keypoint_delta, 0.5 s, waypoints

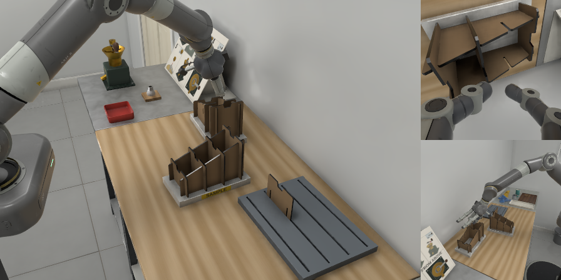R 29 639 1296, 28 90 34, -16 -30 94, 17, tips 0 -10 175, 30 126 155, 0 30 178, -30 126 156. Camera 825, 0 55 84, 100 1 0

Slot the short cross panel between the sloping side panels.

R555492340504503471543496474t500500500i500500500m500500500r500499501
